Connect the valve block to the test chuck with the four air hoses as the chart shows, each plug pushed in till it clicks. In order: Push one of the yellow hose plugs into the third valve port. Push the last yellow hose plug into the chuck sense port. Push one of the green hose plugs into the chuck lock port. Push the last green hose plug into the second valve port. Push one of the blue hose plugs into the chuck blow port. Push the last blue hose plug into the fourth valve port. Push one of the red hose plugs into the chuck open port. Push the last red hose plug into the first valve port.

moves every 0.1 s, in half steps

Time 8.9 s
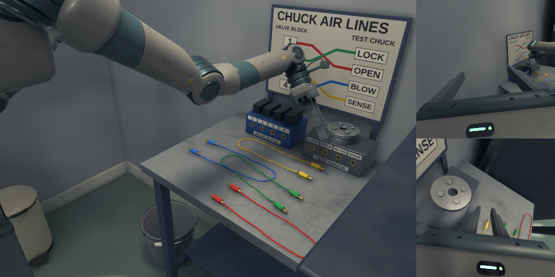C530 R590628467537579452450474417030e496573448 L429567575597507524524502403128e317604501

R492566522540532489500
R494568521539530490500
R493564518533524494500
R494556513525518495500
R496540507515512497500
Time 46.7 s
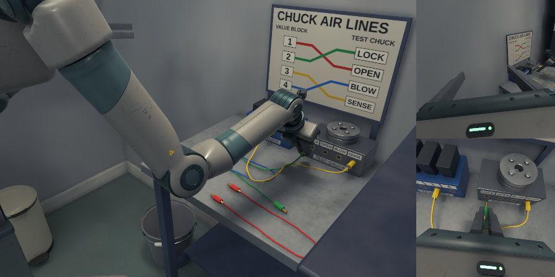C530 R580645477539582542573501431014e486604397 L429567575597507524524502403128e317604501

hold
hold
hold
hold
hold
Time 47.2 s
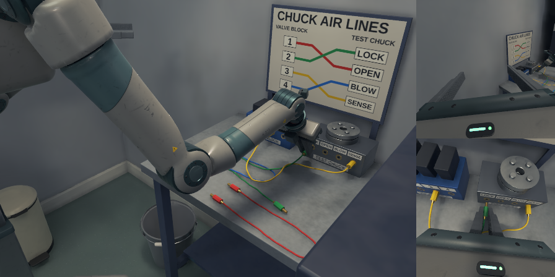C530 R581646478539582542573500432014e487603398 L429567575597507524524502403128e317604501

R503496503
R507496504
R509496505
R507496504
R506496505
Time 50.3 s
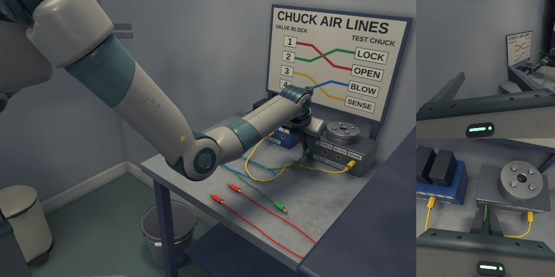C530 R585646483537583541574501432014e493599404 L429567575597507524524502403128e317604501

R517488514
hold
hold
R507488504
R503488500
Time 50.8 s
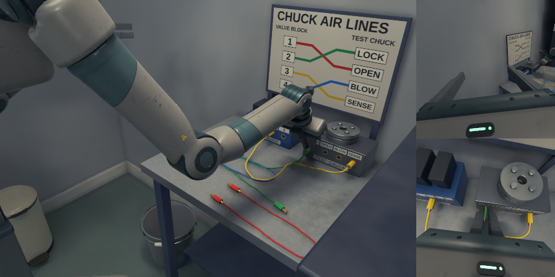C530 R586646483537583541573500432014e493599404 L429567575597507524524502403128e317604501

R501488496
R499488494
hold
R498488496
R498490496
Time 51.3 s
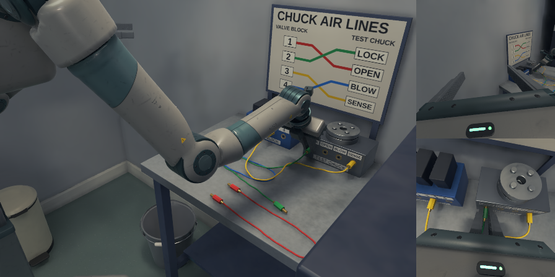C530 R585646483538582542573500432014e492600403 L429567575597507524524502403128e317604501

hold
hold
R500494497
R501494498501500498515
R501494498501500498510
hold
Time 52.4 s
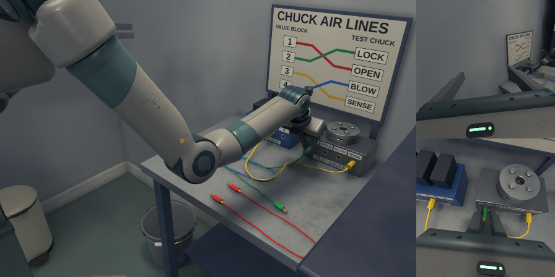C530 R585645483539582542573500432024e491600402 L429567575597507524524502403128e317604501

R489504488
R491504492
hold
hold
hold
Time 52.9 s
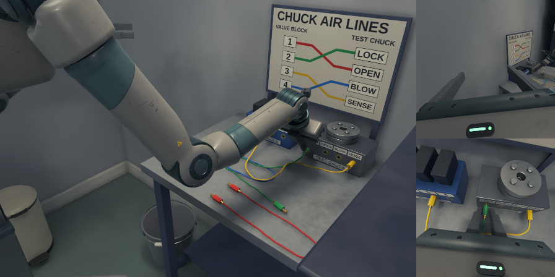C530 R584646482539582542573500432024e490601401 L429567575597507524524502403128e317604501

R500498497500500500476
hold
hold
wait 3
R503498500
R505496504
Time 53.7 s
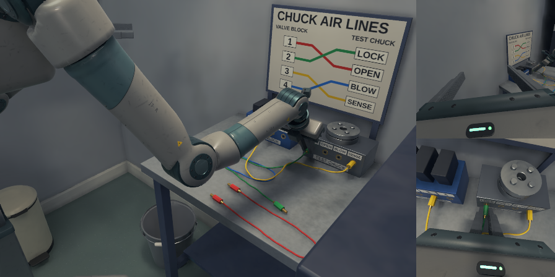C530 R584646482539582542574500432014e490601401 L429567575597507524524502403128e317604501

R508496506
R512496510
R517496514
R519498518
R517498517503502497500
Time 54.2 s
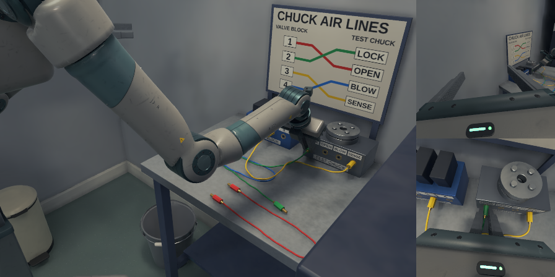C530 R585646483538583541573500432014e492600403 L429567575597507524524502403128e317604501

hold
R507498504
R500498497
R498498496
R498498496
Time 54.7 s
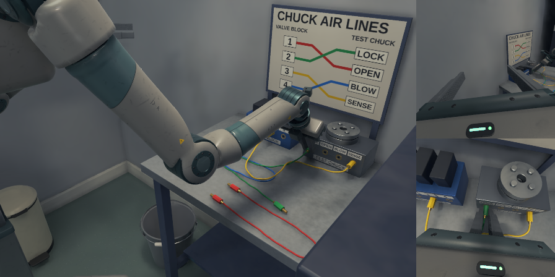C530 R585646483539582542573500432014e491600402 L430567575597507524524502403128e317604501

hold
hold
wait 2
R500498500
R502498501500500500516
R503498503
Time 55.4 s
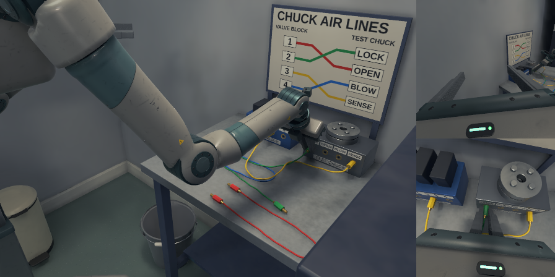C530 R585646483539582542573500432025e491601402 L429567575597507524524502403128e317604501

hold
hold
R498494496
R493478489
R486460479
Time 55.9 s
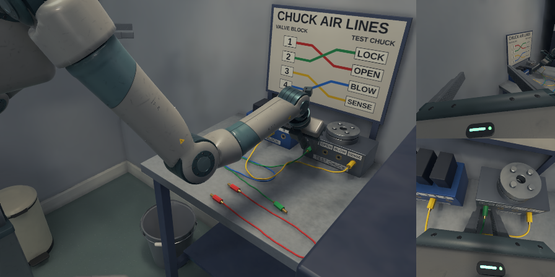C530 R585646483539582542573500432030e491601402 L429567575597507524524502403128e317604501

R479444457499504502500
R472440436495512503500
R471446419492524506500
R468458412491536508500
R468470409490544512500
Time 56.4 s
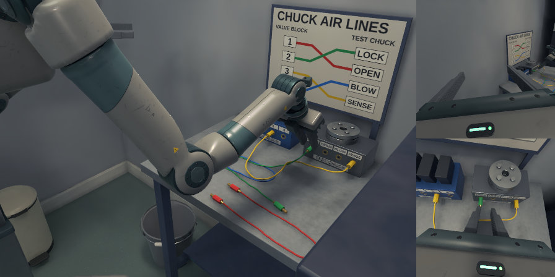C530 R580635470541584535565499424030e488603396 L429567575597507524524502403128e317604501

R468478409490548512500
R470482411490550512500
R469486415493550512500
R468492419495552509500
R467496427498552506500
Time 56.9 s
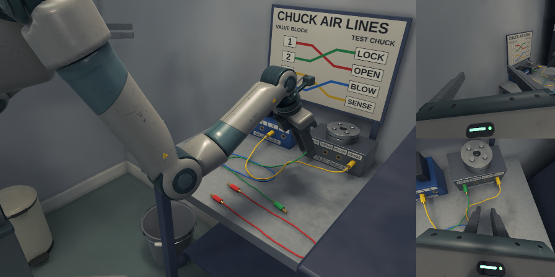C530 R574631453543589516536499407030e482606396 L429567575597507524524502403128e317604501

R468500435499552502500
R469504443498552499500
R467504449500552497500
R467504452498552496500
R466504457499552494500
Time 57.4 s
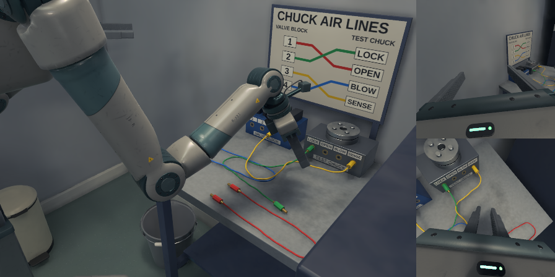C530 R568632441546589499500499400030e472610400 L429567575597507524524502403128e317604501

R466506459498552493500
R466510462499552492500
R466510462499552492500
R465514464498552493500
R465516464498550493500
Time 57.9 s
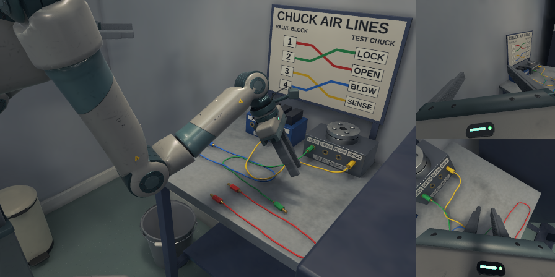C530 R561634433547586481464500407030e462611406 L429567575597507524524502403128e317604501

R467520465495550493500
R469522465495550493500
R469528465497550495500
R471534466497546495500
R474538468498534496500
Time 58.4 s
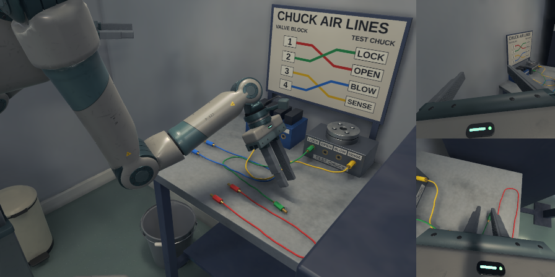C530 R554639427541584464434500425030e456611413 L429567575597507524524502403128e317604501

R479538475498522499500
R484530482
R489520488
hold
hold
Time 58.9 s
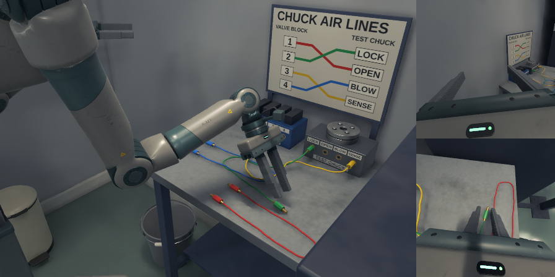C530 R551645423538583459427500432030e453611413 L429567575597507524524502403128e317604501

R500502497
hold
hold
hold
R496514499500510500500
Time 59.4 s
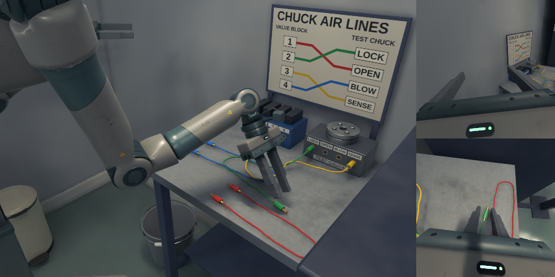C530 R551646423538583459427500432030e453611413 L429567575597507524524502403128e317604501

R490528500500520500500
R490542500500526500500
R493544499501526498500
R496540499501518498500
R497534497e507498501
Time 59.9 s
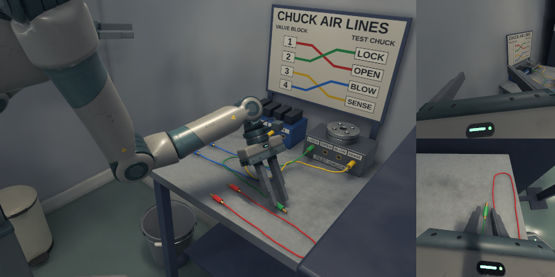C530 R550654424531583454417500444030e453610417 L429567575597507524524502403128e317604501

R497522497500504500500
hold
hold
R500500497
R500500497500500500470
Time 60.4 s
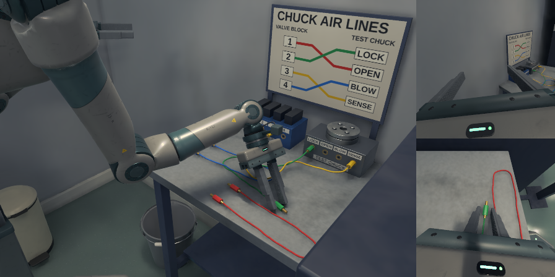C530 R549656423531583453416500445025e453610416 L429567575597507524524502403128e317604501

hold
hold
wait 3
R499478502
R499458504502496501500
R501434511502486501500
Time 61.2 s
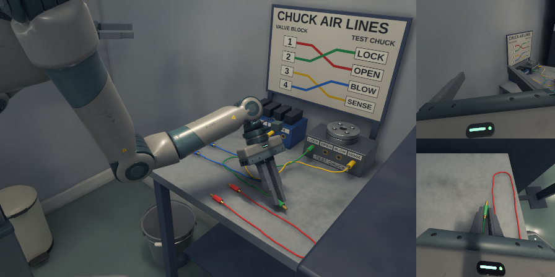C530 R549652424531583454417500444014e453610417 L429567575597507524524502403128e317604501

R502422517500474500500
R497422532500464500500
R495434545500456500500
R489454561500452500500
R487472572500452500500e486506486
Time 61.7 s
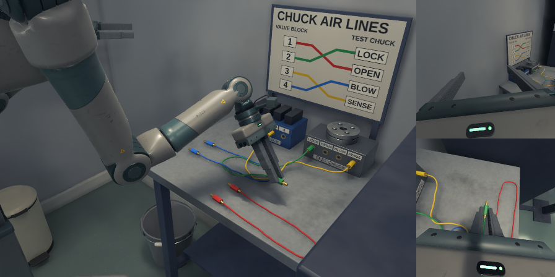C530 R548639433542583464436500423014e451610416 L429567575597507524524502403128e317604501

R485486581500450500500
R486494584500450500500
R486498587500450500500
R486498587500450500500
R486498587503450500500
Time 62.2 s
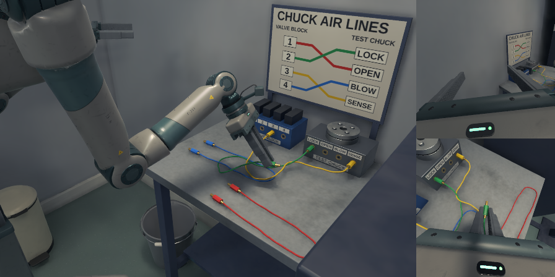C530 R545638451552583481466499406014e448611414 L429567575597507524524502403128e317604501

R484498585503448500500
R484500585503448500500
R486500584500448500500
R487500585502450501500
R487498585502450501500e526500490
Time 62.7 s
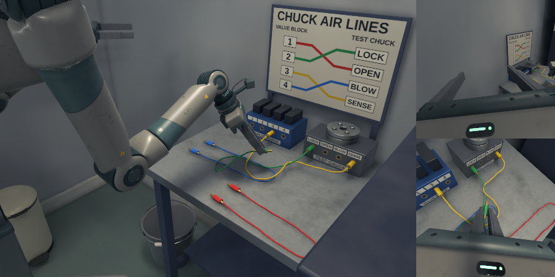C530 R543638469556583501502500400014e449612411 L429567575597507524524502403128e317604501

R487498582502450501500
R485496581502448501500
R485496581502448501500
R485496581503450500500
R484496585503450500500
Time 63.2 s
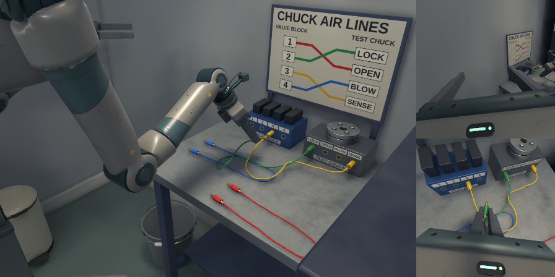C530 R540637487552583520537500407014e455611410 L429567575597507524524502403128e317604501

R486498584500450500500
R489502586500448500500
R493508585502450501500
R504526578502454501500
R514540568502462501500
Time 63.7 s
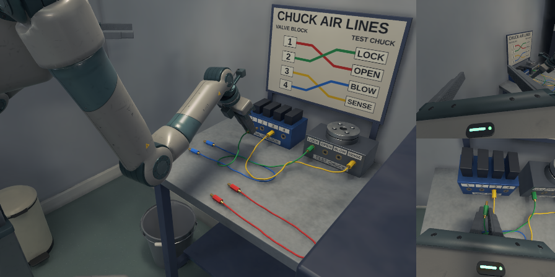C530 R538640504542583536567499425014e464609411 L429567575597507524524502403128e317604501

R524544556502474501500
R530538545503486500500
R527524530
R519510521
R511502509
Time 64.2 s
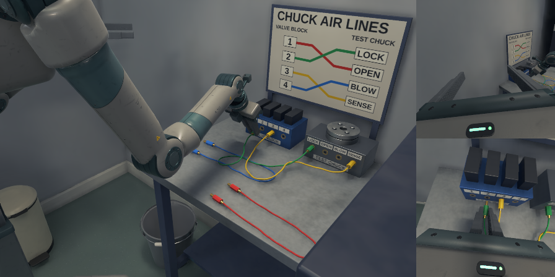C530 R543646513538583541573500432014e471606415 L429567575597507524524502403128e317604501

R505498504500500500500
hold
hold
hold
R503498500
R504498501
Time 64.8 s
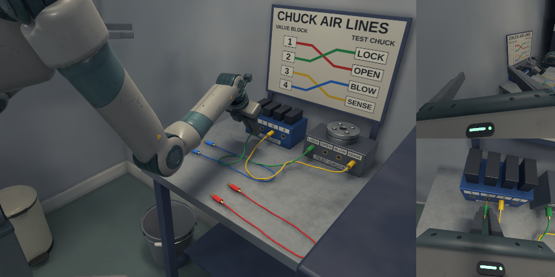C530 R544646513538583540573500432014e471606416 L429567575597507524524502403128e317604501

R506498502
R507498504
R507498504
R507498504
R506498505
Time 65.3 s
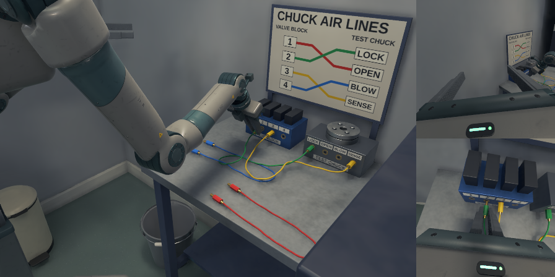C530 R545646514538583540573500432014e473605417 L429567575597507524524502403128e317604501

R508496506
R509496508
R512496510
R517496514
R519496515
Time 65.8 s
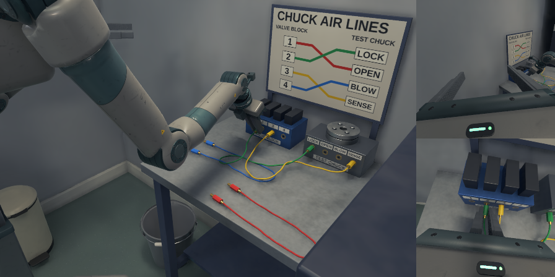C530 R547646516537584540573500432014e474603419 L429567575597507524524502403128e317604501

R519496515
R520496516
hold
R514496509
R506496499
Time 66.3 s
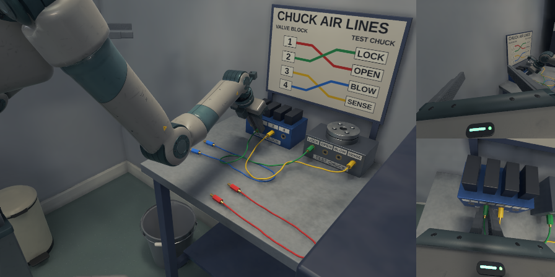C530 R548646518537584539573500432014e476602421 L429567575597507524524502403128e317604501

R499496492
R498496490
hold
hold
hold
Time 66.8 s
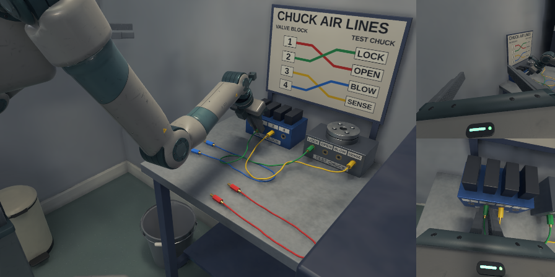C530 R548646518538583541573500432014e475603420 L429567575597507524524502403128e317604501

hold
hold
R499494494
R501496496500500500516
R503496497
hold
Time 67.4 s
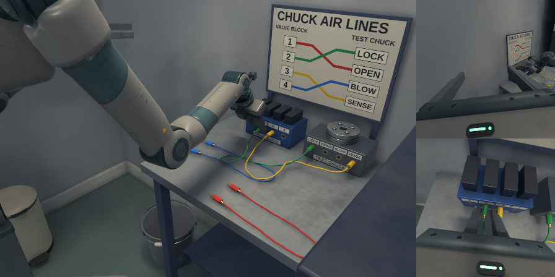C530 R548646517538583541573500432030e475603420 L429567575597507524524502403128e317604501

hold
R498496499
R494480492
R486462486500498500500
R477454484500488500500
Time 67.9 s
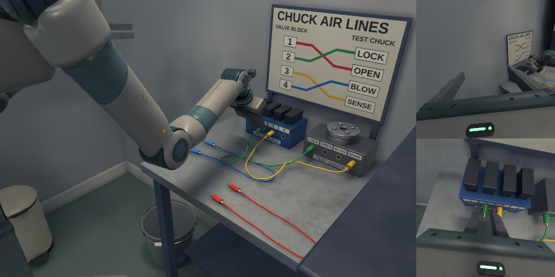C530 R547643516538583541574500432030e475603419 L429567575597507524524502403128e317604501

R469456485500478500500
R463466485501466498500
R460476488501458498500
R459484490503454500500
R457488493502452501500
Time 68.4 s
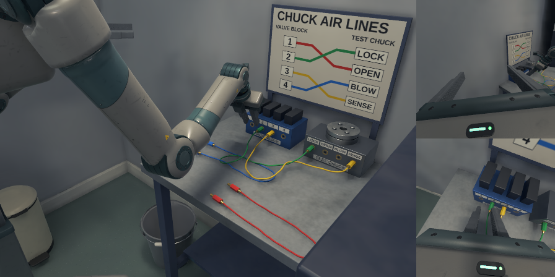C530 R539637514527583550588500453030e477605412 L429567575597507524524502403128e317604501

R455492492502452501500
R454492493502450501500
R452496492502450501500
R452496492502450501500
R454496490502452501500
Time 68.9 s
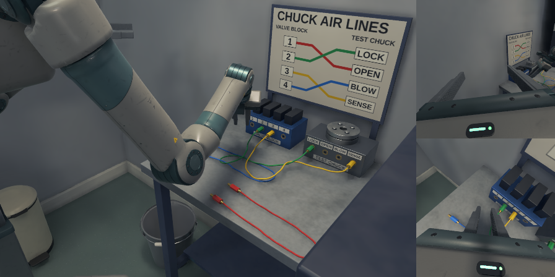C530 R529636513508582556599500486030e484604404 L429567575597507524524502403128e317604501

R451496491502452501500
R451498491502452501500
R452498492502452501500
R455498492502452501500
R454498493502452501500
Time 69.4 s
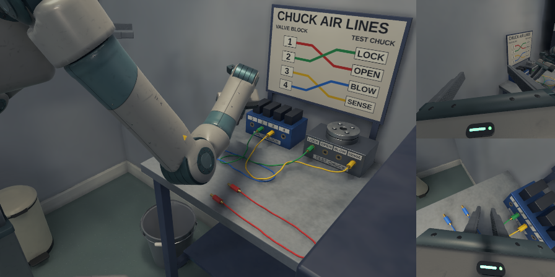C530 R520636512488582556598500520030e490601400 L429567575597507524524502403128e317604501

R457498493502452501500
R457500493502450501500
R457504493502450501500
R457506493502452501500
R455512495502452501500
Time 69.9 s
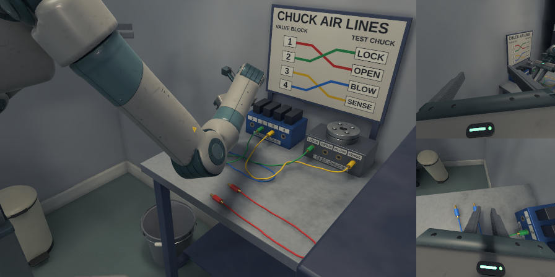C530 R511637511469582549585500553030e496598401 L429567575597507524524502403128e317604501

R457516496502452501500
R460522495502454501500
R464526494502458501500
R470528496500470500500
R475530495500480500500
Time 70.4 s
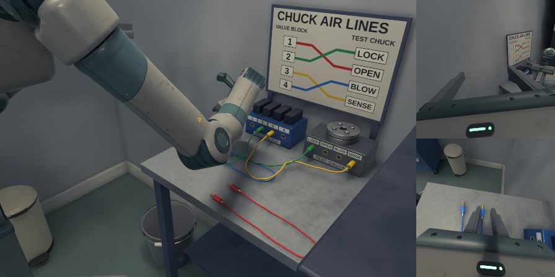C530 R503642510456581539566500575030e499595406 L429567575597507524524502403128e317604501

R483524496
R488516495
hold
hold
hold
hold
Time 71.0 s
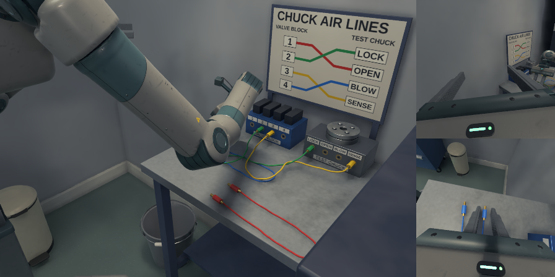C530 R501645510455581537564500577030e498595406 L429567575597507524524502403128e317604501

R500516497
R498532496500498500500
R498544496500496500500
R500546497
R500538497
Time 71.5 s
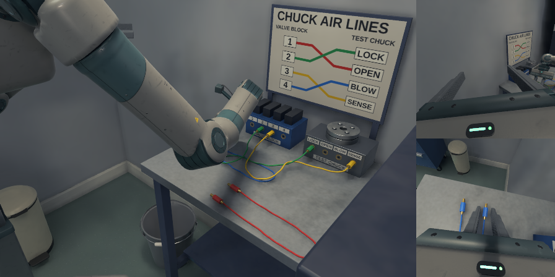C530 R501653510454581537563501578030e497596407 L429567575597507524524502403128e317604501

R500528497
R500516497
hold
hold
hold
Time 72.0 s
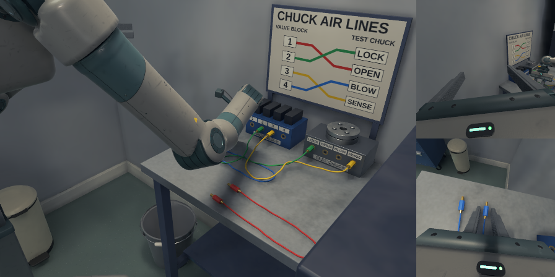C530 R501656510454581537563500578030e496596408 L429567575597507524524502403128e317604501

R500498497500500500470
hold
hold
R500498497
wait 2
R504478495
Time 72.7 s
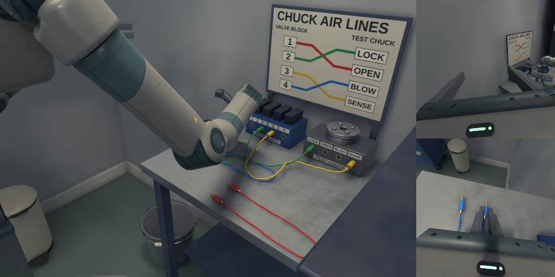C530 R501655510454581537563500578014e496596408 L429567575597507524524502403128e317604501

R508456494500502500500
R513426490500510500500
R518410484500520500500e510502469
R540416470500532500500e506506451
R562434455502542501500
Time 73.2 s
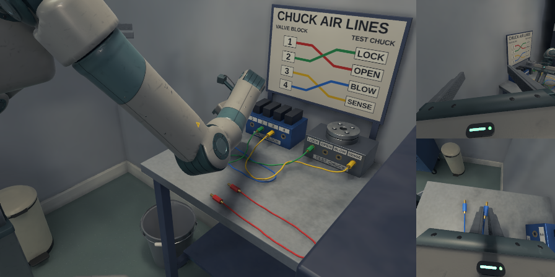C530 R506641507460581542572500569014e498596402 L429567575597507524524502403128e317604501

R581460445502548501500
R592480438502550501500 L500498497
R599492436500550500500
R600496435500550500500
R600498435500552500500
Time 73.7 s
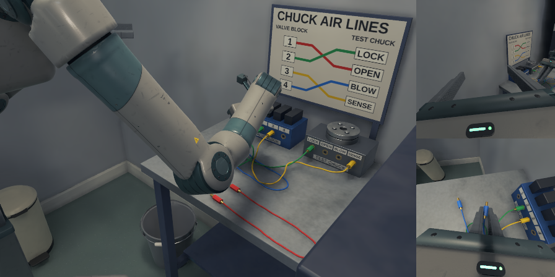C530 R525638495476581554592501540014e499598387 L429567575597507524524502403128e317604501

R599496436500552500500e489508447
R599498436501552498500
R598498438500550500500
R600498435498550499500
R603496434498552499500
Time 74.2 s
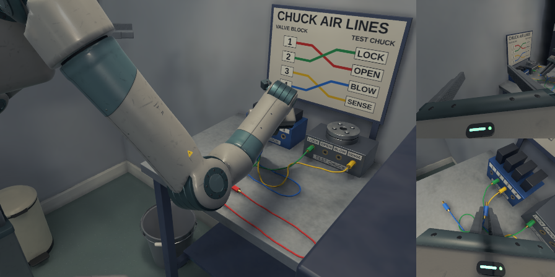C530 R546637482497581559600501504014e497599376 L429567575597507524524502403128e317604501

R603498431498552499500
R601498433501552498500e490504481
R603498434501552498500e490504490
R603500437498552499500e494504498
R602498439498552499500e499502504
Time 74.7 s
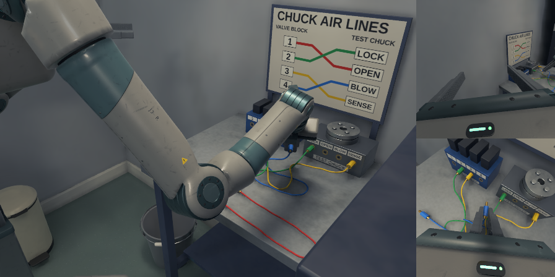C530 R567638469518581556595501468014e495599372 L429567575597507524524502403128e317604501

R602496439498552499500
R600496437500550497500
R596504439500550497500
R589524457498544499500
R582542482500536500500
